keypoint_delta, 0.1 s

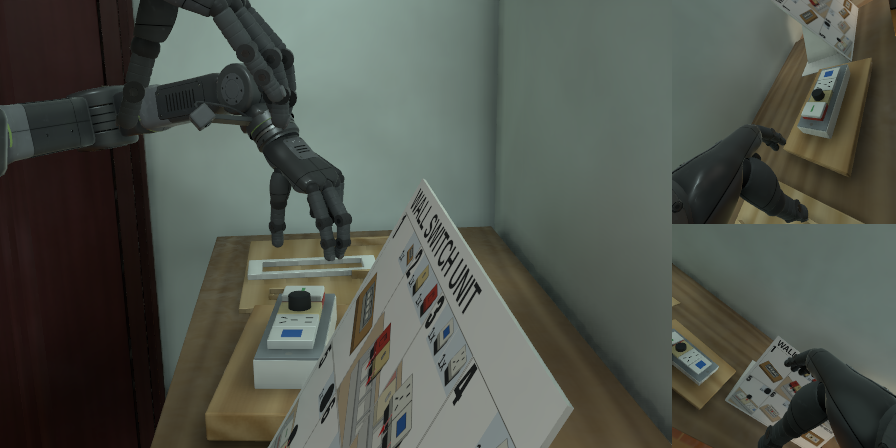R -105 89 682, 0 100 0, 100 0 5, 96, tips 15 -12 123, 21 106 124, 4 106 125, -13 107 122, -28 104 102. L -49 318 1097, 1 100 -3, -73 3 69, 88, tips 15 5 125, 24 -99 125, 6 -98 126, -10 -40 66, -21 -39 59. Base. Camera 422, -1 26 97, 100 3 0

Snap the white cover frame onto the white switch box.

R500500500 L502500539511500512484502488t500500500i500500500m500500500l500500500 B500500500
